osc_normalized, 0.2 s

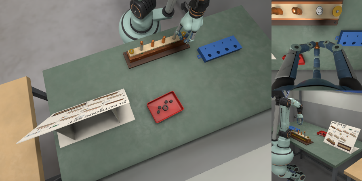R 256 155 175, 1 0 -100, 35 94 1, 10, tips 0 -12 146, 12 7 146, -12 7 146. Base. Camera 670 -168 760, -30 4 -95, 19 98 -2

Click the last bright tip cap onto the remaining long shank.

[-0.244, -0.020, 0.097, 0.000, 0.000, 0.000, 1.00, 0.000, 0.000, 0.000, 0.000, 0.000, 0.000, 0.000, 0.000, 0.000, 0.000, 0.000, 0.000]
